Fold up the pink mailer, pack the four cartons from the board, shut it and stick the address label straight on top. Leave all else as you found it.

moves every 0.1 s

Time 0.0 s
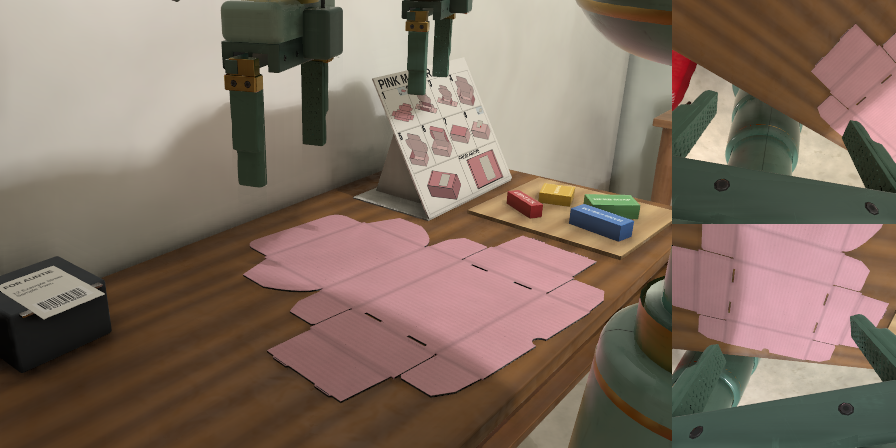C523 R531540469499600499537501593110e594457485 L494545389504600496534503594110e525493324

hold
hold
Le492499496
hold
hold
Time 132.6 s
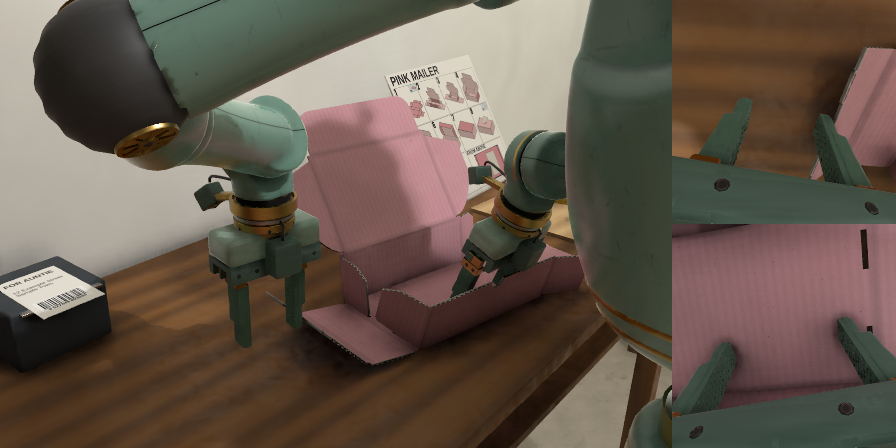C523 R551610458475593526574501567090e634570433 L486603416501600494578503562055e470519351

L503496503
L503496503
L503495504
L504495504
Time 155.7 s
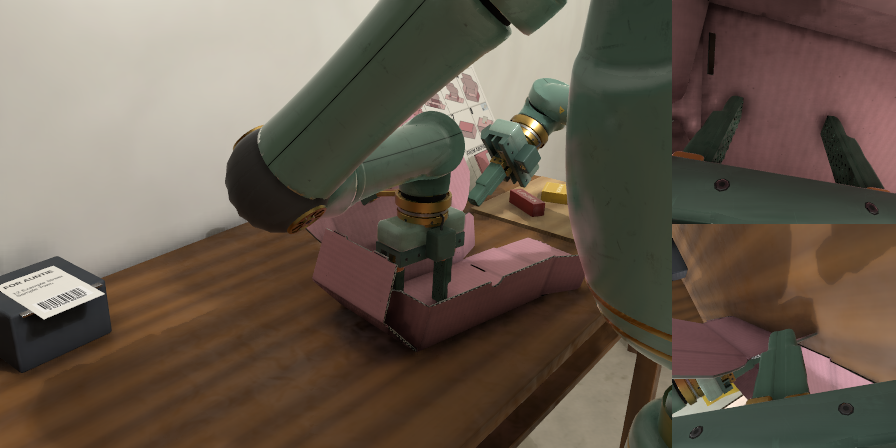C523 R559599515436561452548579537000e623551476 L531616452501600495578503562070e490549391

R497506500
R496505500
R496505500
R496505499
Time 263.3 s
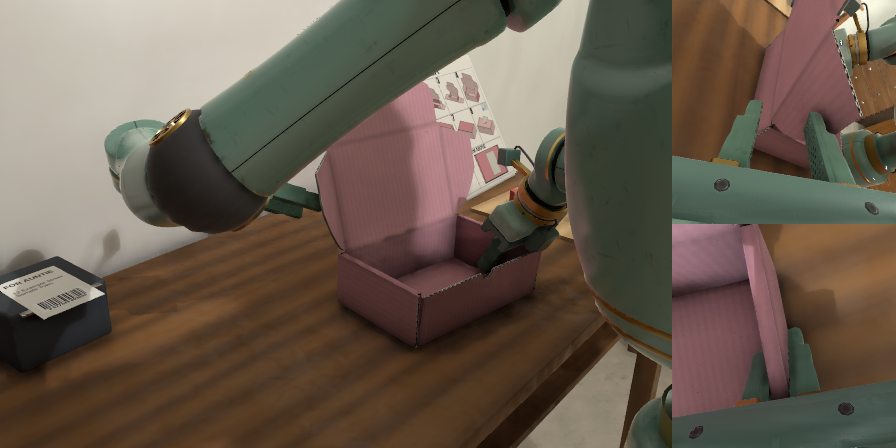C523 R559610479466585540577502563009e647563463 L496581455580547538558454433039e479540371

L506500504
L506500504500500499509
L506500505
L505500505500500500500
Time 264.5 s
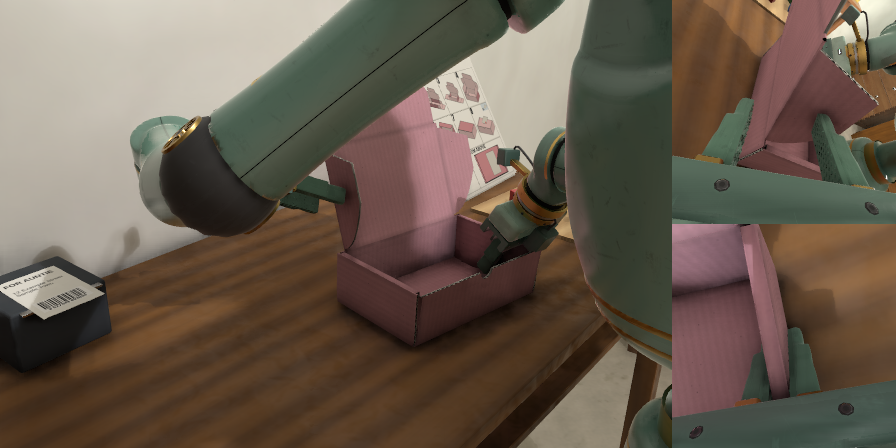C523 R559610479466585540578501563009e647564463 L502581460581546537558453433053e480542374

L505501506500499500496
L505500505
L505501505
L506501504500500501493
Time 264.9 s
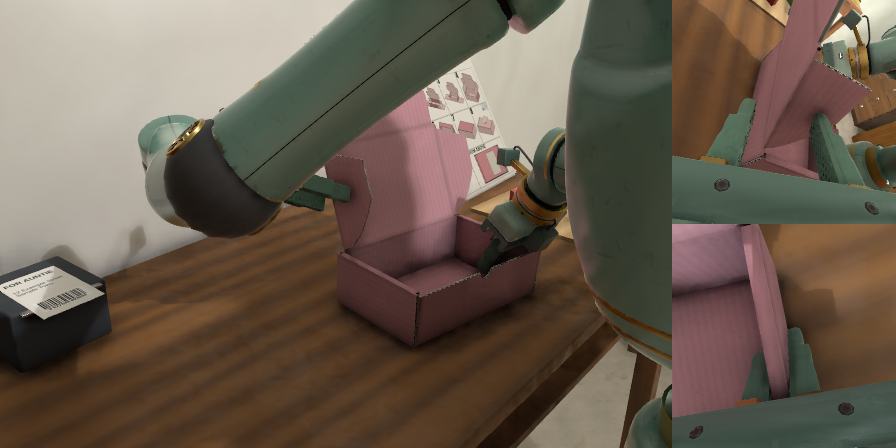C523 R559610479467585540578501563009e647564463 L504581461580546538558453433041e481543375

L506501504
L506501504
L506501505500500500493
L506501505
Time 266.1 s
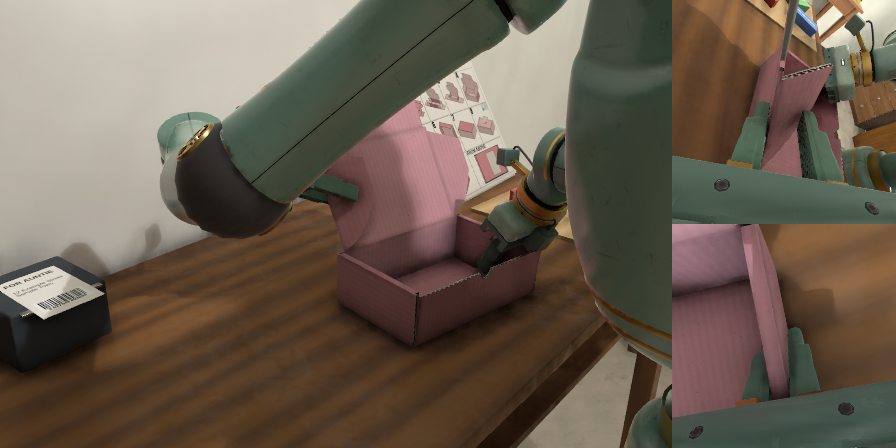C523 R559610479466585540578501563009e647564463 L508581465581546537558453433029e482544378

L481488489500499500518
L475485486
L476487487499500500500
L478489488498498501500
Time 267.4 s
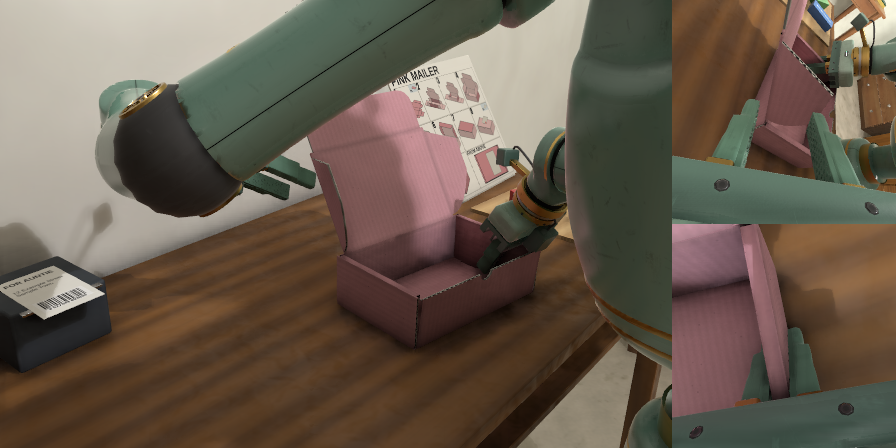C523 R558610479466585540577501563009e647564463 L493574454573554541567451444043e475535366

R500504501503500502517 L499502495496495502500
R500502501 L497504489492490505503
R500501501 L496503486490488506500
R501500500 L497503486489488506495
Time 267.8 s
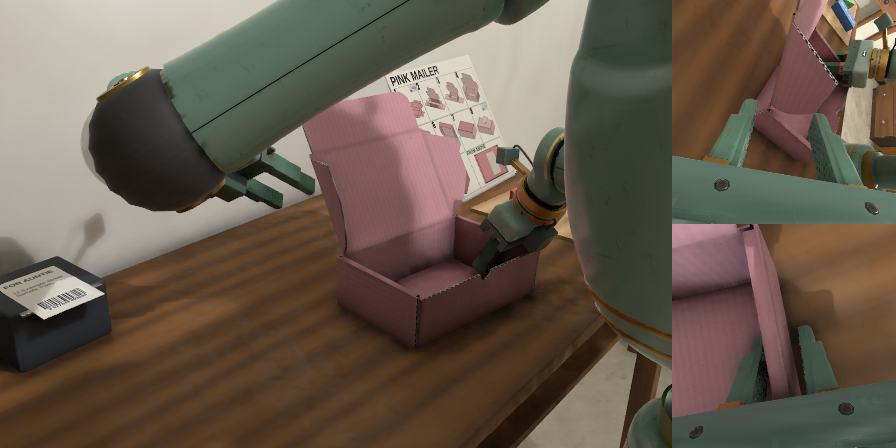C523 R558609479465584541577501564026e647564463 L492575450564564543577450460046e474531359

R502489499 L497504487489488506500
R504475498501501501500 L496504486489488506500
R504466497500501500500e501501499 L496503486490488506500
R505466497498501498503 L497504486490488506500
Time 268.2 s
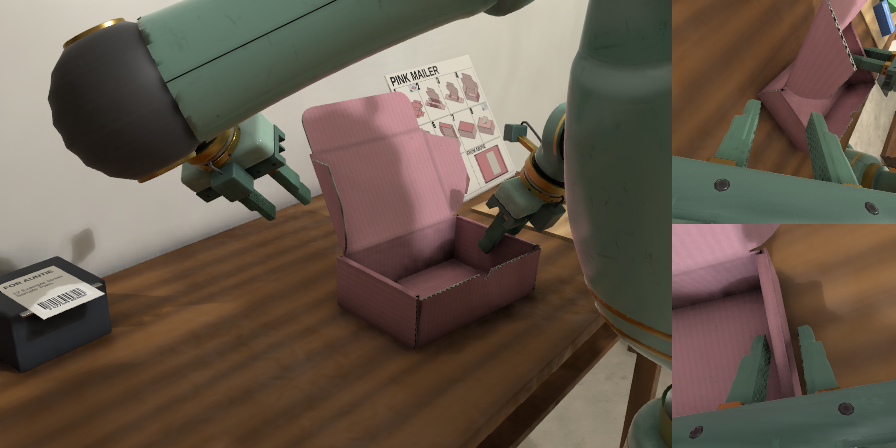C523 R560599478466584541578501563028e648564462 L490577445550575543586453482041e472523351

R506468502496501497500 L497504486489489506500
R509472506494501496504 L497504486489489506500
R514478510493501495500 L497503487489488506503
R519485513493502494503 L499504487489488506500
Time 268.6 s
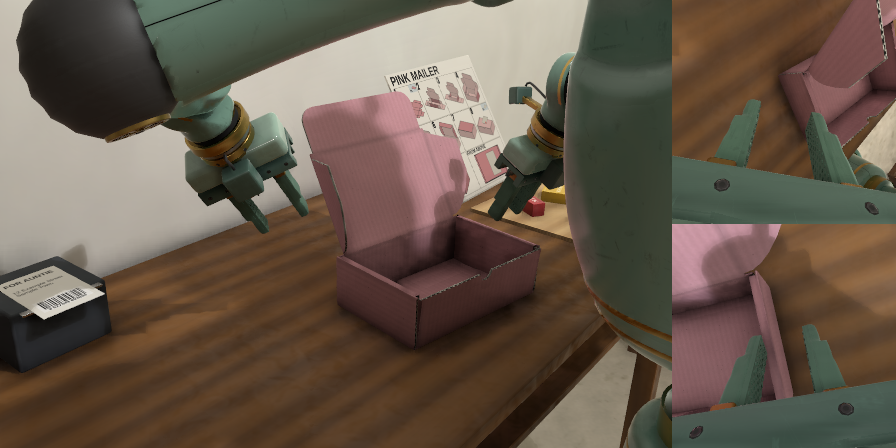C523 R564588481471589534579502562036e647564462 L489579440536586537591460504041e470515347

R524491517493502494500e507497506 L500504488489488506500
R527495519493501495503e513495510 L501506488489489506497
R529498520494501495500e516495511 L501505489489489506500
R530499519494501495504 L501505489489488506500
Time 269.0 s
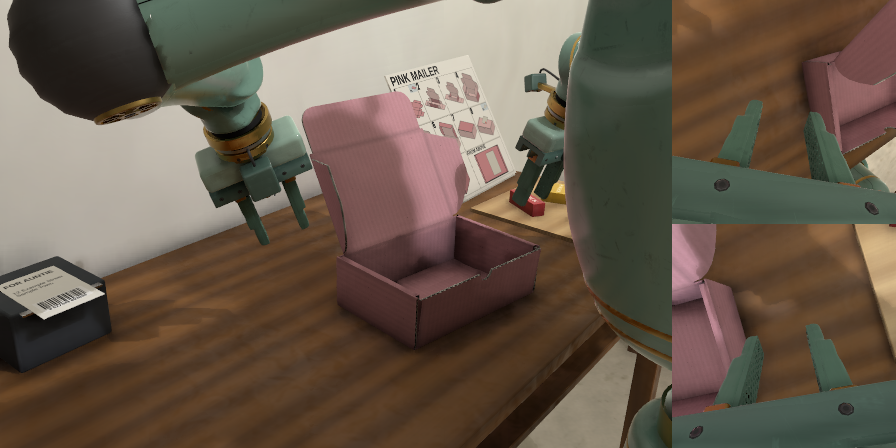C523 R575586489478594526580502560043e651563465 L489581435522593528592470525038e469513347

R530499520494501495500 L501505489489488506500
R530500520494501495503 L501505489489488506500
R529500520495501495500 L501504489489488506500
R529500520495501496503 L502504488489488506503
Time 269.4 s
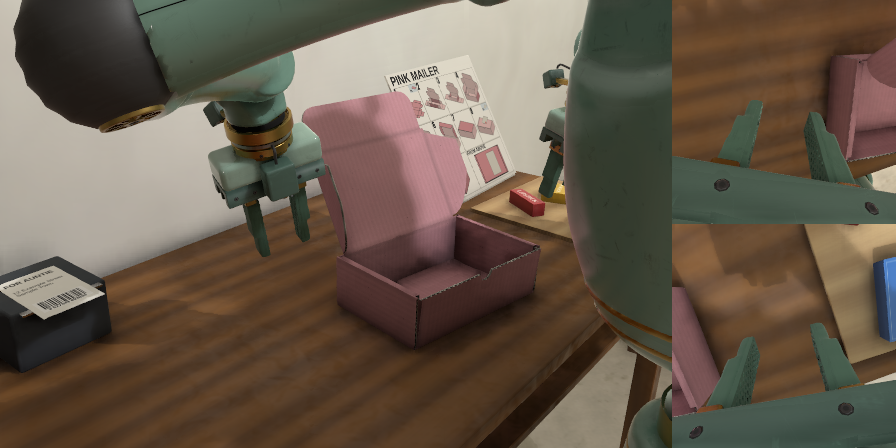C523 R587586497485597518581502559049e659560469 L490583431510598516588484545038e469514349

R529500520494501496500 L502504488489488506500
R529501521494501495503 L501504488489488506495
R528504521495500495500 L502504489489488506500
R527507521495500496503 L502503489490489506500
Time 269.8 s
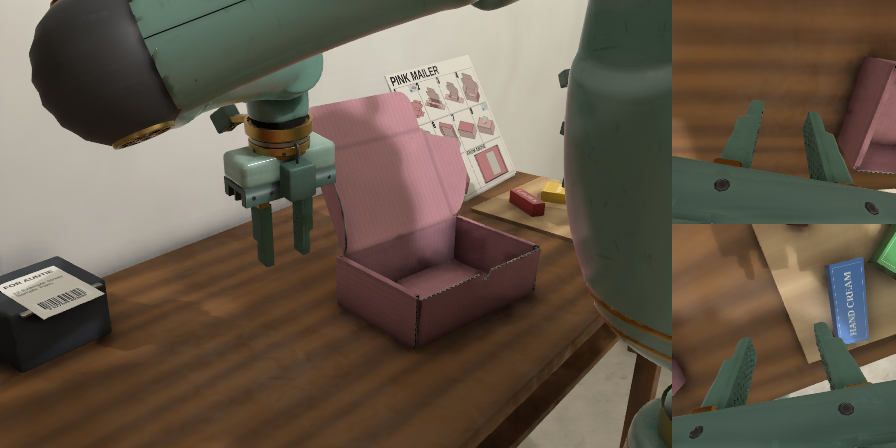C523 R599587506491599511581501558055e666555473 L490585426500600501579499561036e469518352

R526509521496500497500 L502502493494493504500
R525511521496500497500e508495502
R522514519496500497500e505498499 L500500499499500500500
R519518516497500497500
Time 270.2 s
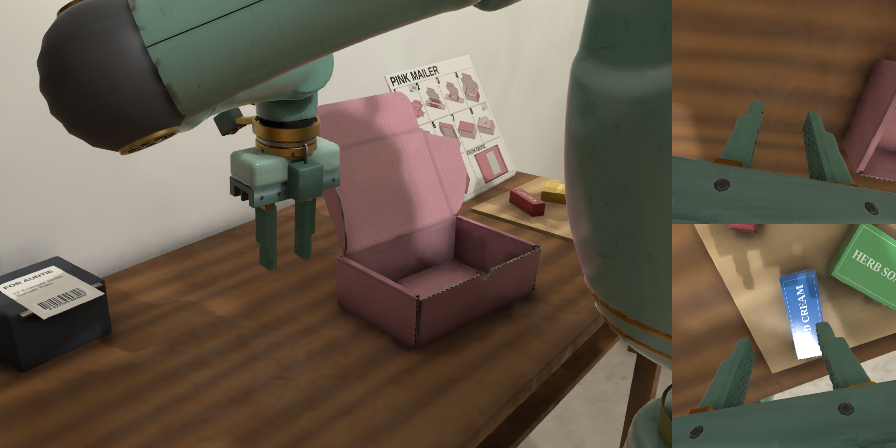C523 R608592515495600504581502558055e670553474 L490586425497600498577504564036e469519354

R514523511
R509525506499500499505
R504517502500500499500
hold
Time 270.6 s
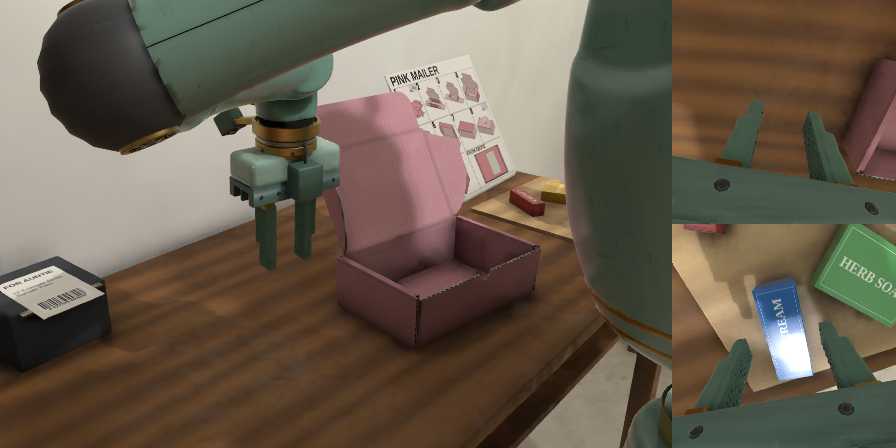C523 R612601517497600503581501558060e670554473 L490586425498600497577504564036e469519354

R500501500501500500497
R500500500500500500500
hold
hold
hold
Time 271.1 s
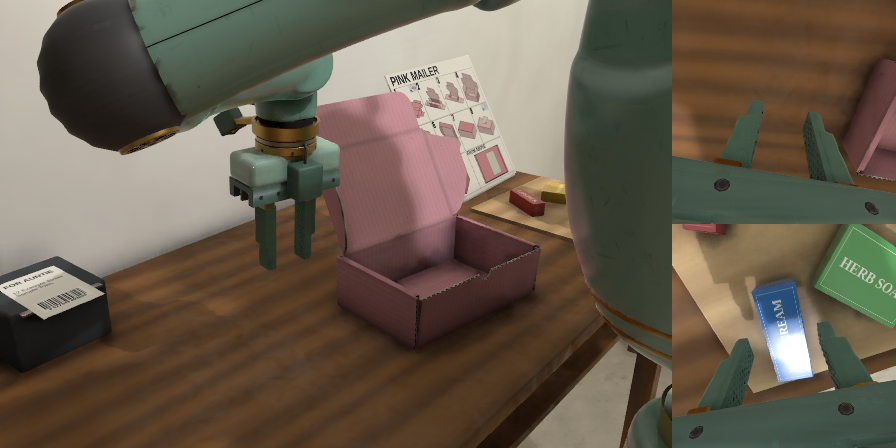C523 R611601517497600503581501558057e670554473 L490586425498600497577504564036e469519354

R500507498499501499500
R501514497497501498500
R501516497
R500514499
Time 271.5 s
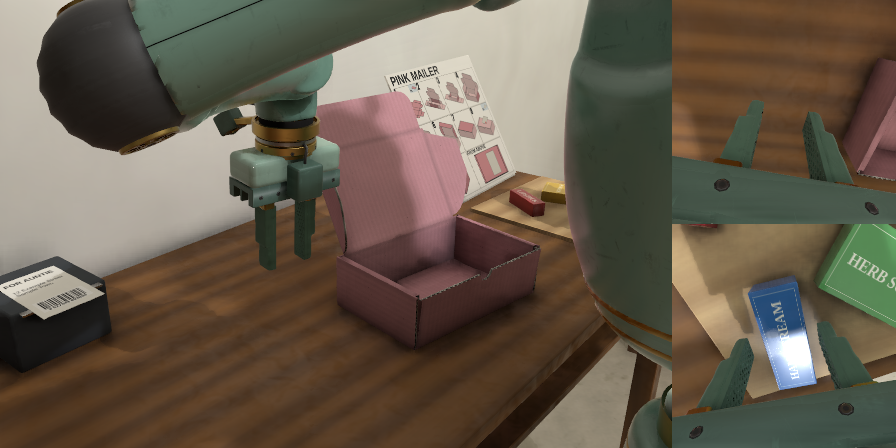C523 R612605517499600500582501558057e669555472 L490586425498600497577504564036e469519354

R500509499
hold
hold
R501499500500500500472
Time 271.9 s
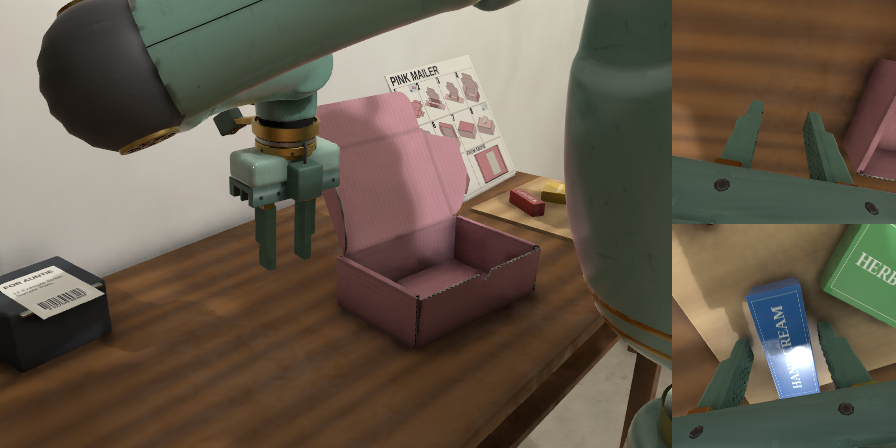C523 R611608517499600500582501558057e668556471 L490586425498600497577504564036e469519354

hold
R500500500
hold
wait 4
Re503498503
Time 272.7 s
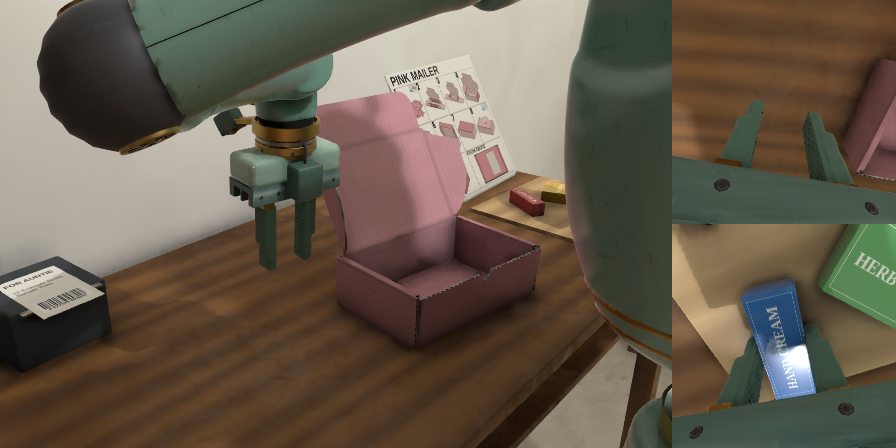C523 R612607517499600500582501558035e668556472 L490586425498600497577504564036e469519354

Re508490511
Re512483517
Re512480519
R500500500e511479519
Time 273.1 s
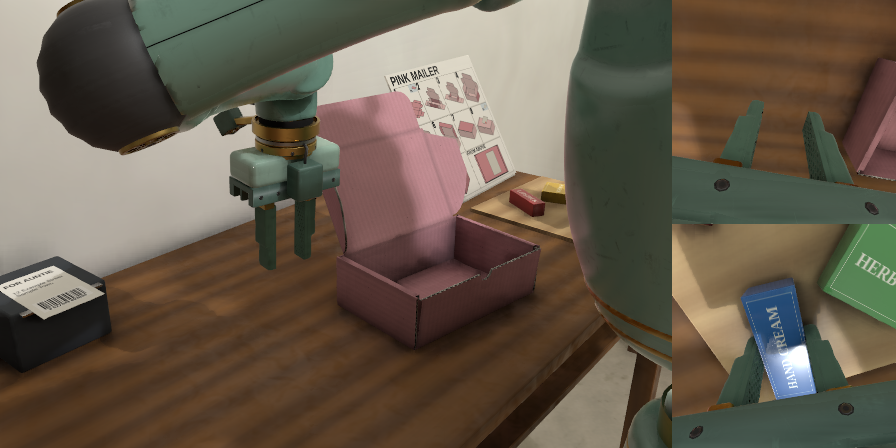C523 R611607517499600500582501558035e672550478 L490586425498600497577504564036e469519354

R500498500e509479518
R499487499e507482514
R497473497
R492467493
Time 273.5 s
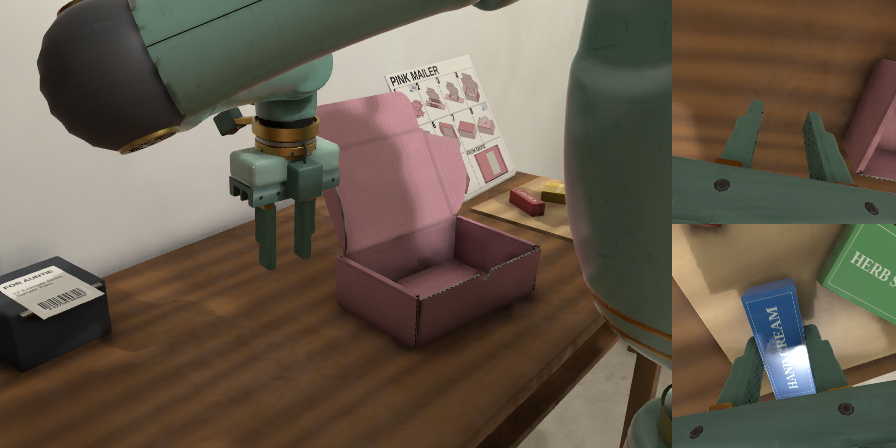C523 R611602516499600500582501558035e675542484 L490586425498600497577504564036e469519354

R488470490500500500500
R482475486
R476479483
R473485480500499500500
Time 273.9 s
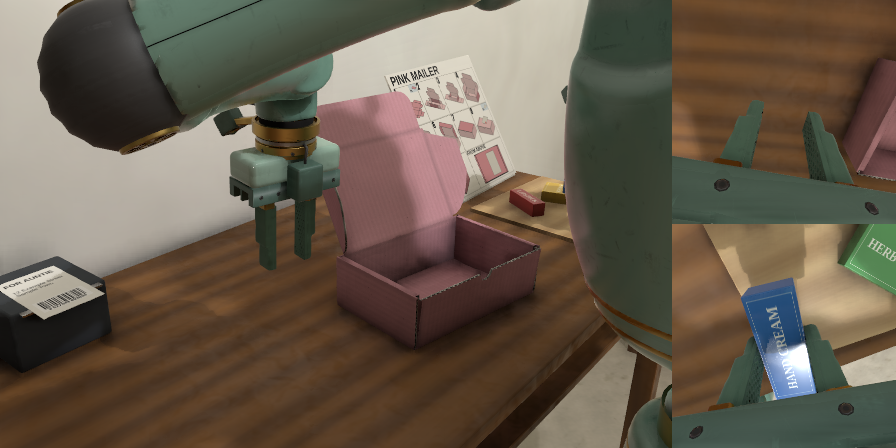C523 R604592511499600501582501558035e672540487 L490586425498600497577504564036e469519354

R471490478
R470493477500499500500
R469496477499499500500
R468497477
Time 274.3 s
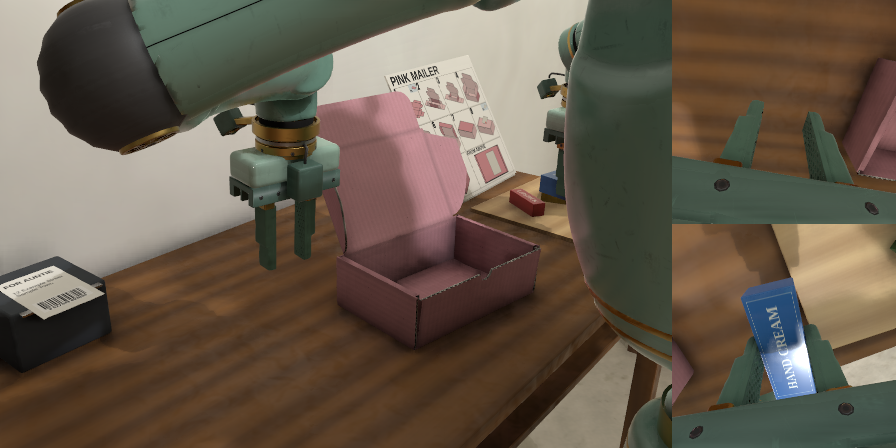C523 R591589501499600500581501559035e662542489 L490586425498600497577504564036e469519354

R468498477500499501500e470508499
R468498477e470509497
R468499476500499500500
R468499477500499500500
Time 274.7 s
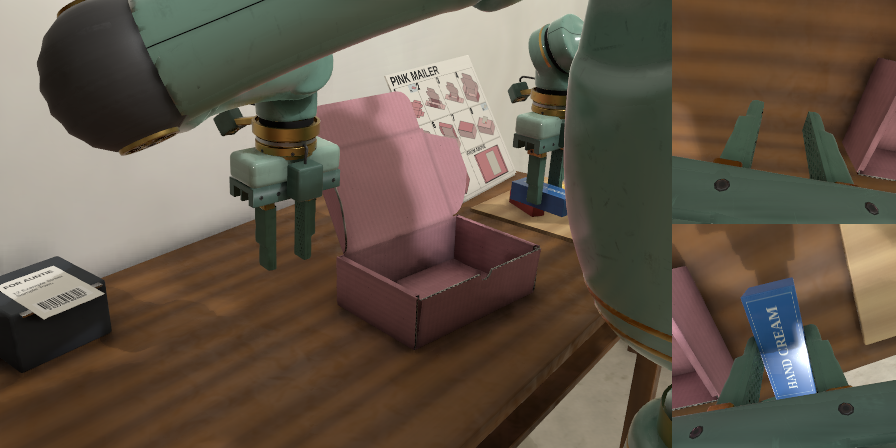C523 R578588492499600500580501560035e649545489 L490586425498600497577504564036e469519354

R469499476
R470499476
R470499475500499501500
R470499475e468504489
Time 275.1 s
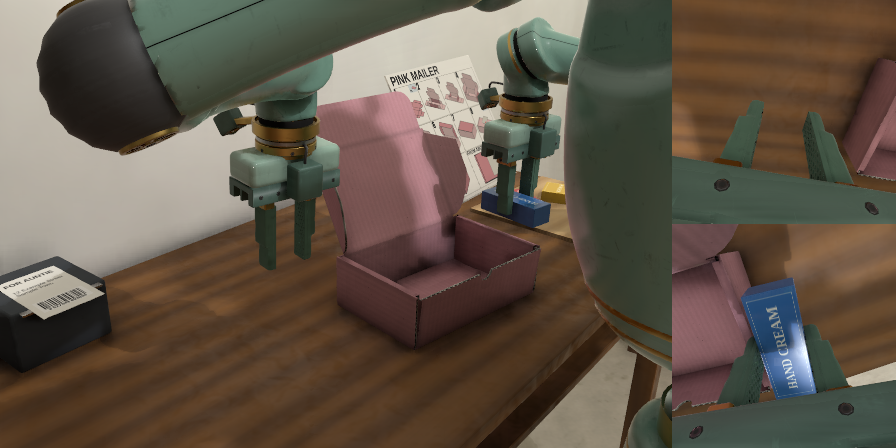C523 R565588482499600500580501560035e636546487 L490586425497600497577504564036e469519354

R470499475e468504487
R470500475
R470500476
R470500475500499500500
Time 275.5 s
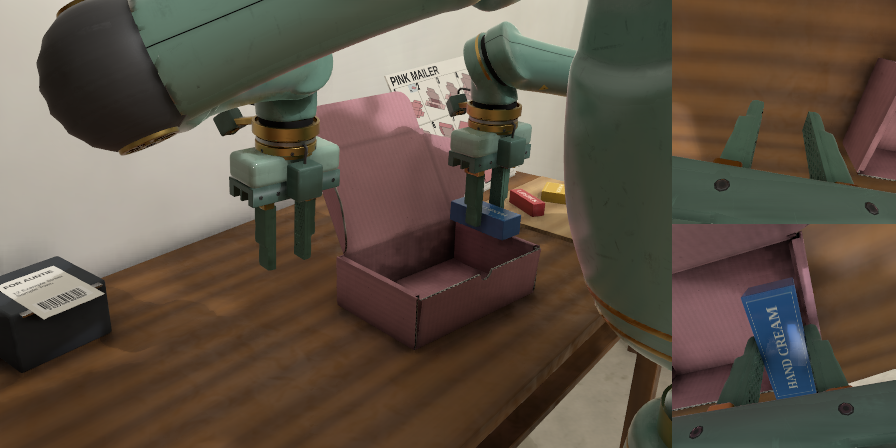C523 R552588472499600500579501561035e623547482 L490586425498600497577504564036e469519354

R469499475
R469499475
R470499475
R471501475500499501500
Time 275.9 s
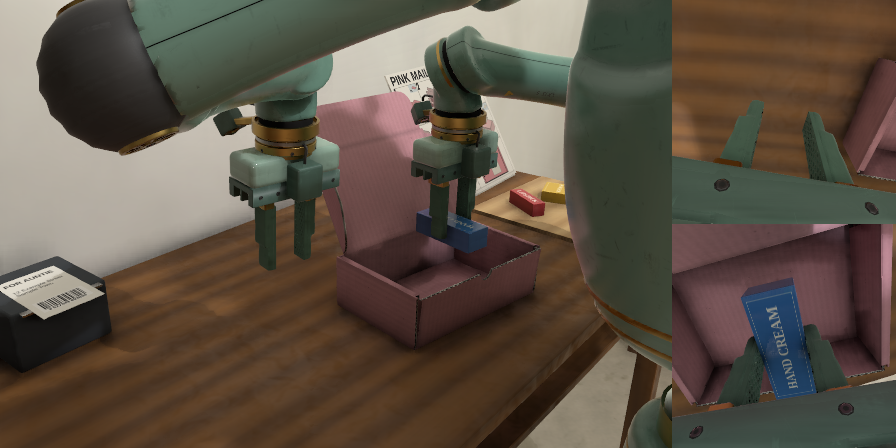C523 R540588463499600500579500561035e609545475 L490586425498600497577504564036e469519354

R472504476
R474510479
R477517481
R483524485
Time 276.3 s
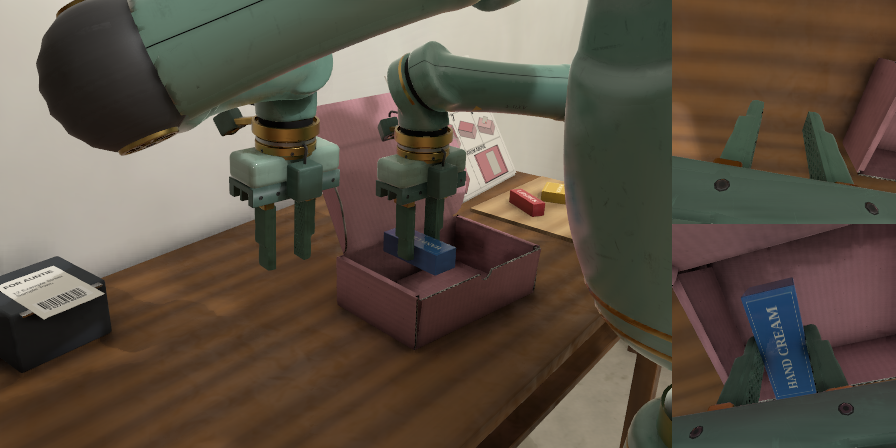C523 R528593452499600500578500562035e598543465 L490586425498600497577504564036e469519354

R488529489
R492533493e492501487
R496535496e493497492
R499524499e496497497
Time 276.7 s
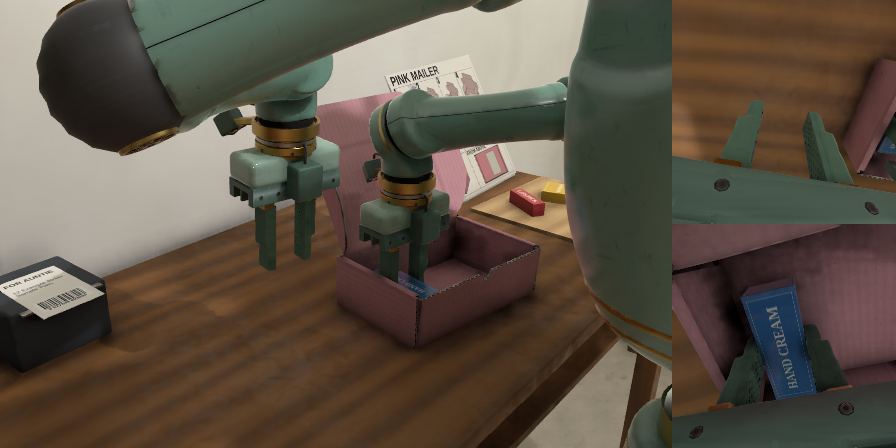C523 R524606449499600500578500562035e594543459 L490586425498600497577504564036e469519354

Re499499501
hold
hold
hold
R500500500
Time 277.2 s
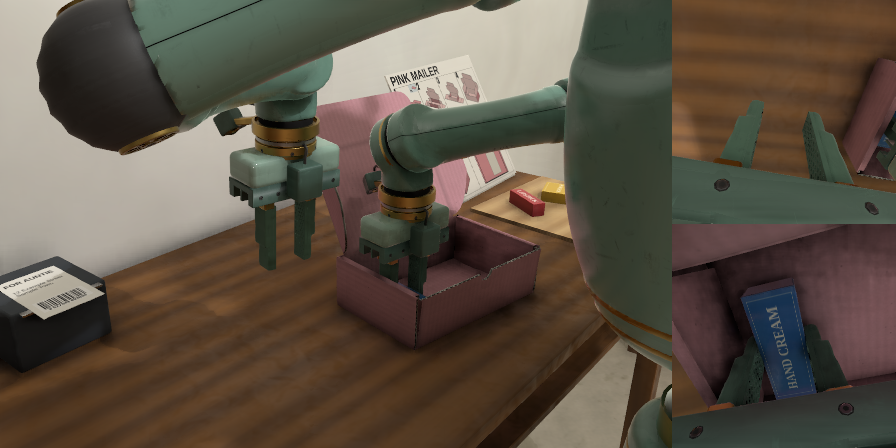C523 R524608449498600500578501562035e594542459 L490586425498600497577503564036e469519354

R500501500
R500502500
R500503500e498498501
R500499500
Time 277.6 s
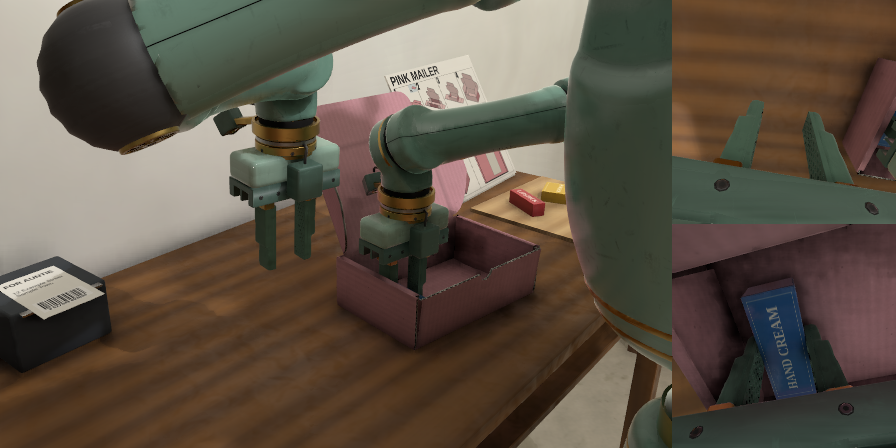C523 R524609449499600500578501562035e593542459 L490585425498600497577504564036e469519354

hold
hold
R501500499
hold
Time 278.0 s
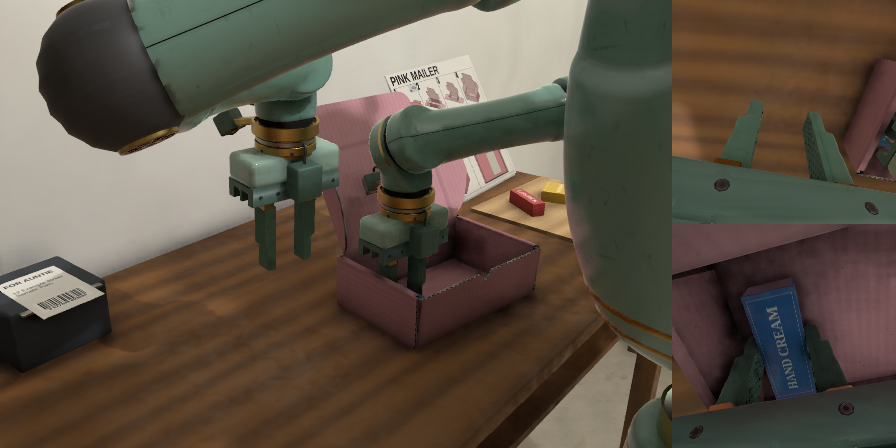C523 R524609449498600500578501562035e593542460 L490586425498600497577503564036e469519354

hold
R500500500500500500515
R500500500500500500507
hold
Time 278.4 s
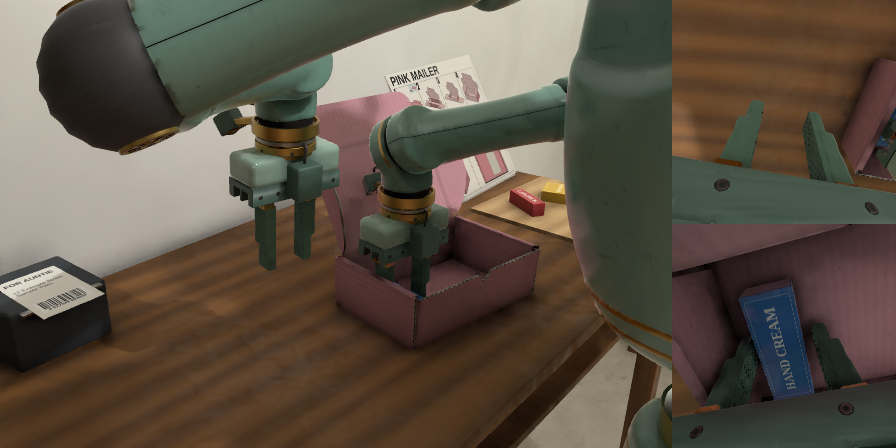C523 R524609449498600500578501562042e593542460 L490586425498600497577503564036e469519354

hold
R501496500
R501482500
R502468501
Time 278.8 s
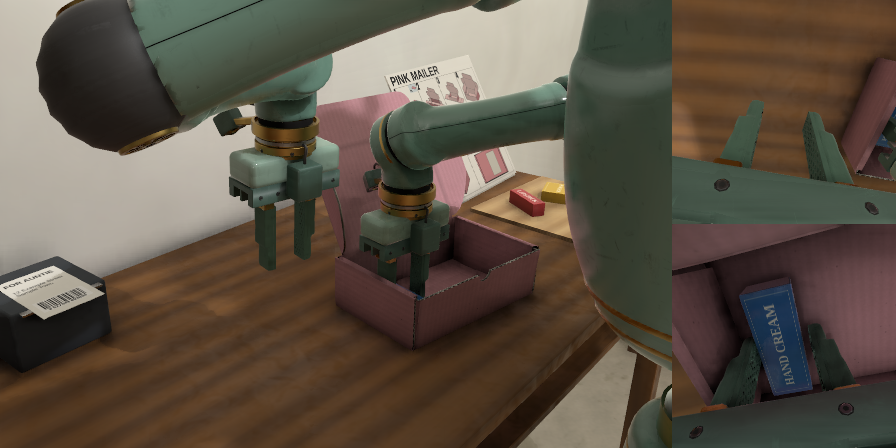C523 R524608449499600500578501562042e594542461 L490586425498600497577503564036e469519354

R504463504500500500505
R507466507
R513472510500499499500e511499516
R518479514500498499504
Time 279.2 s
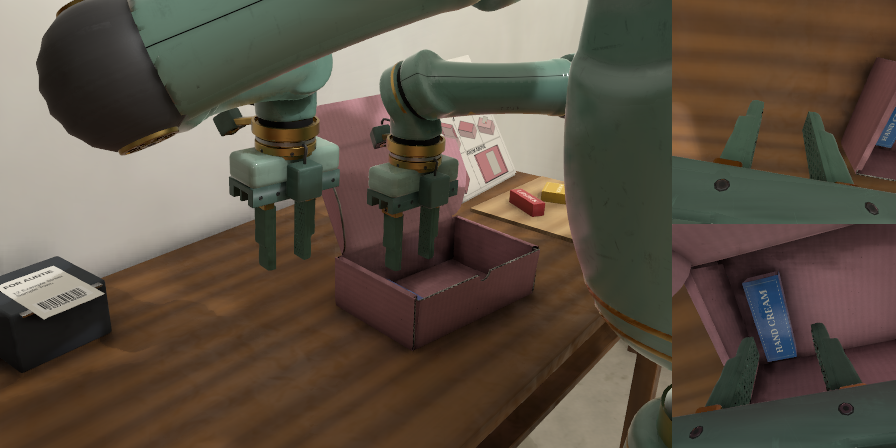C523 R527592451498600500578501562047e597540468 L490586425498600497577503564036e469519354

R523487519500497499500
R527493523500496500504
R529497525500496500500
R530499525500496499503
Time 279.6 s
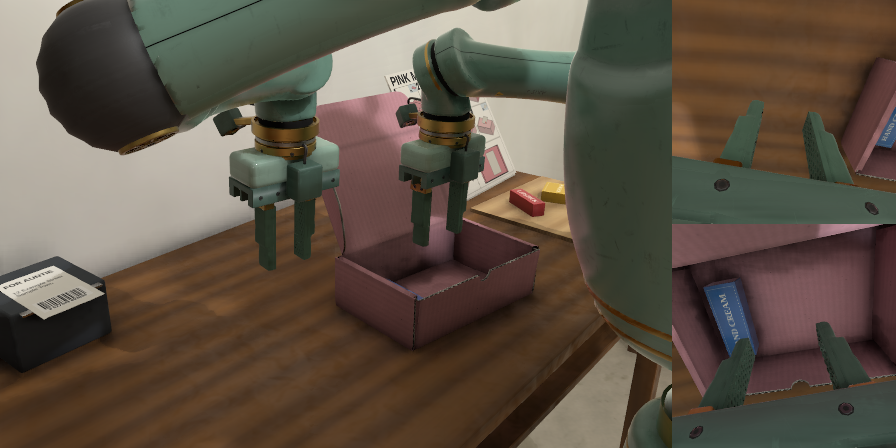C523 R537588460497600500575502566055e607541477 L490586425498600497577503564036e469519354

R531500525500495499500
R531499526500495499504
R531499525500495499500
R531499525500496499503
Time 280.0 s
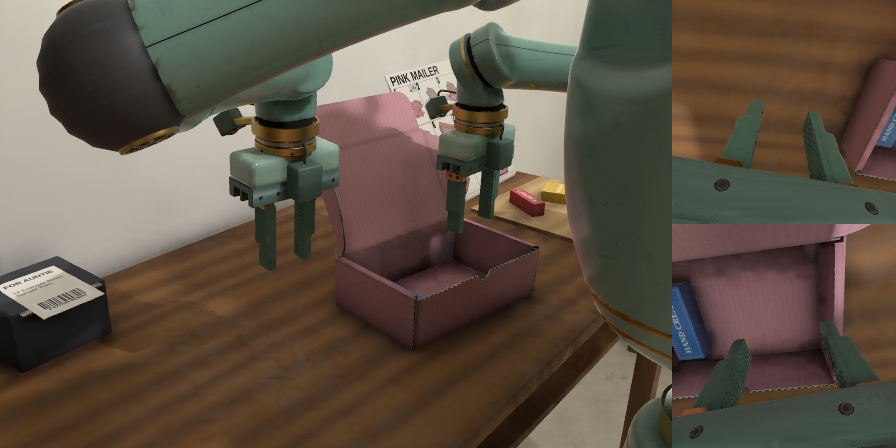C523 R548588469498600500571501571062e620542485 L490586425498600498577503564036e469519354

R531500525500496499500
R530501525500496500504e532501510
R530501525500495500500e532501508
R530500525500495499500e532499507
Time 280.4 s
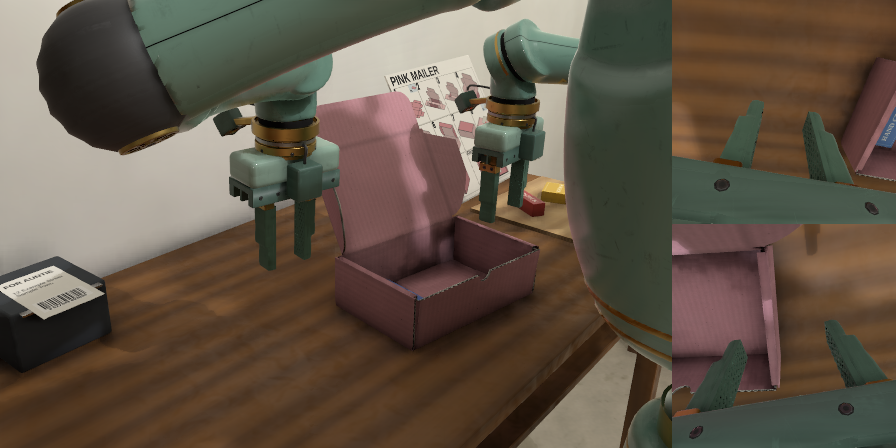C523 R562588481498600500565501576069e634542490 L490586425498600497577503564036e469519354

R530499526500495499500
R530500526500495500503
R530501526500493500500
R529500526500492500500
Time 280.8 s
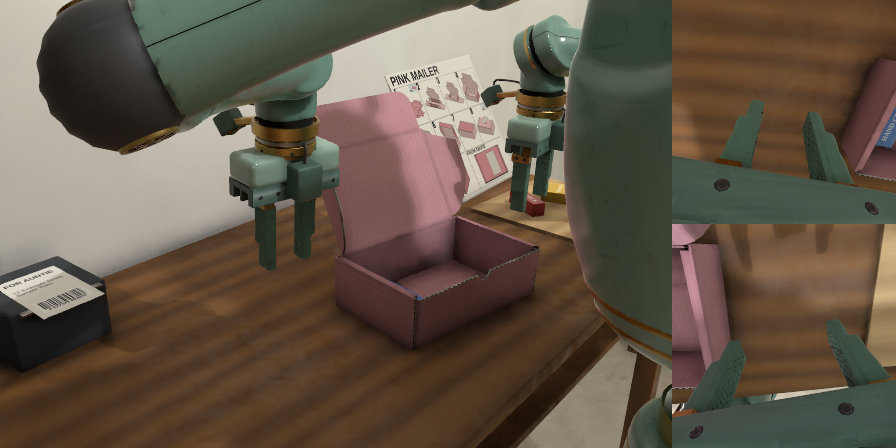C523 R575588492498600500559501581072e647540493 L490586425498600497577503564036e469519354

R528500526500492499500
R528500526500491499500
R530500526500491500500
R530501526500491500500
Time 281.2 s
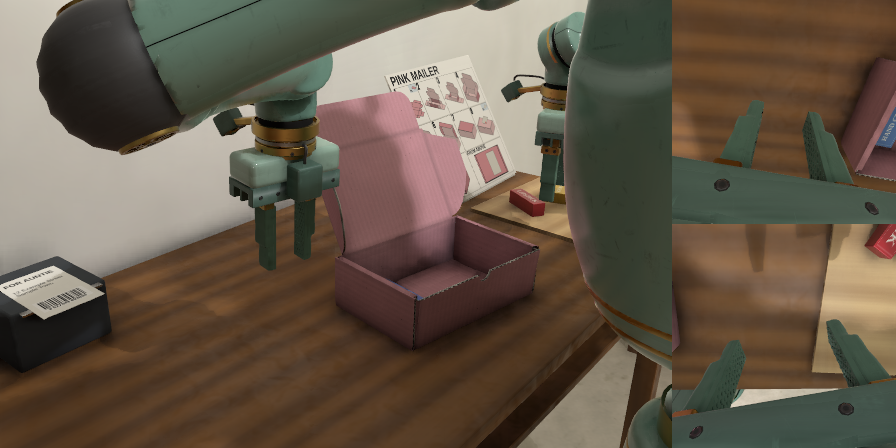C523 R587588503498600499548501588072e659537494 L490586425498600497577503564036e469519354

R529501525501491500500e523497497
R528501525501490500500
R528501525500490500500
R529500526500491500500
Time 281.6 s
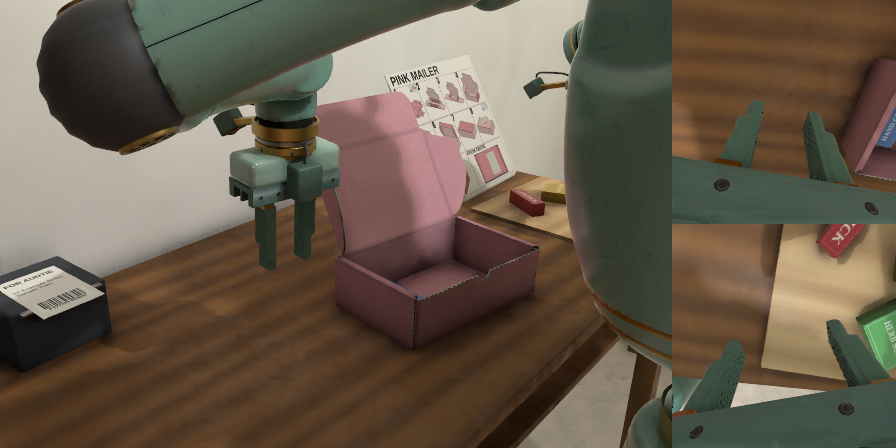C523 R598589514498600499535501594072e668535492 L490586425498600497577503564036e469519354

R530501525500491500500
R530501525500491500500
R529503525500490499500
R528505525501490500500
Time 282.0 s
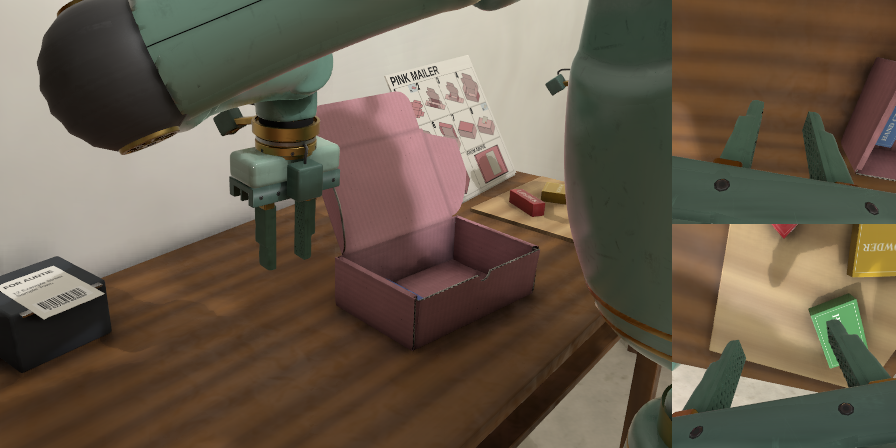C523 R611590524499600499521502598072e675532492 L490586425498600497577503564036e469519354

R526510523501491500500
R523515521500492500500
R517521516500493500500
R512523511501495500500
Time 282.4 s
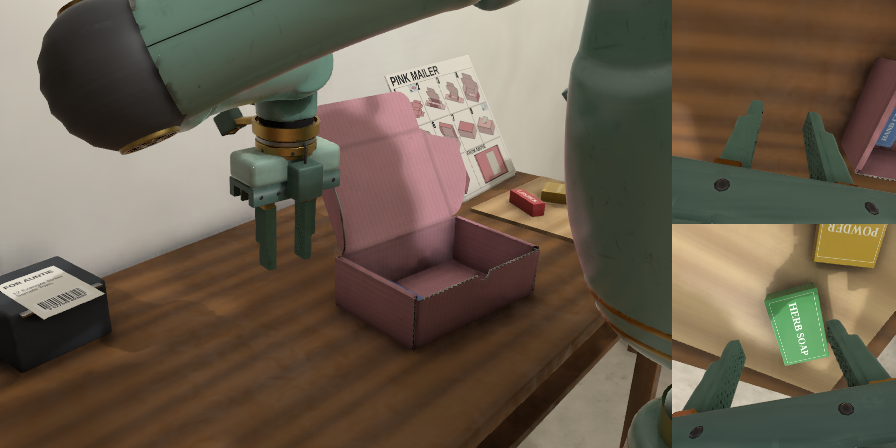C523 R620596533498600498509502600072e678532490 L490586425498600497577503564036e469519354

R506516505
hold
hold
R500501500
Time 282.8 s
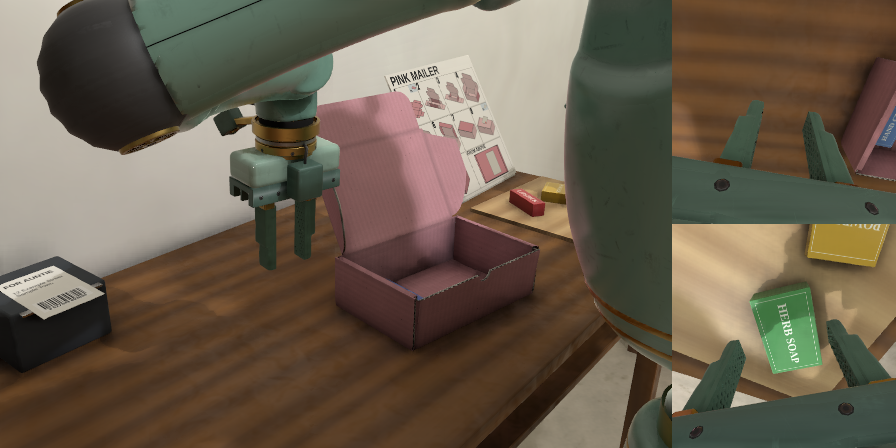C523 R622600535499600499507501600072e677534489 L490586425498600497577504564036e469519354

R501508501
R502516501500499500500
R501518500
R501515500500500500500
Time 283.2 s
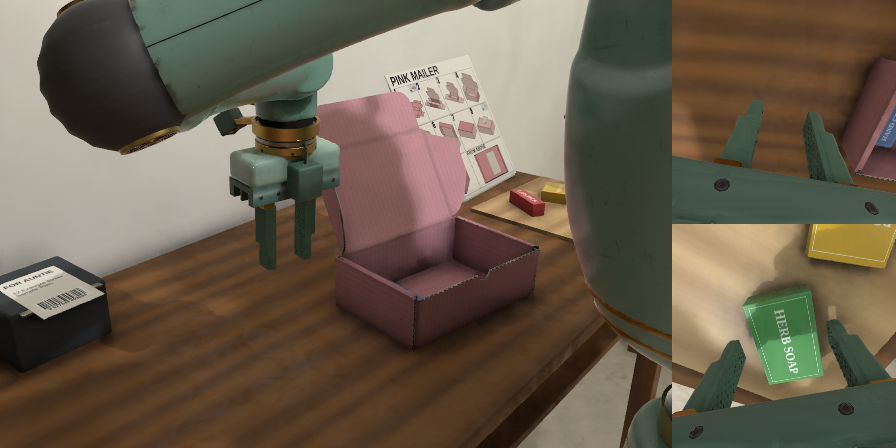C523 R622605535499600499507501600072e676536489 L490586425498600497577504564036e469519354

R501509500
hold
hold
R500499499500500500473
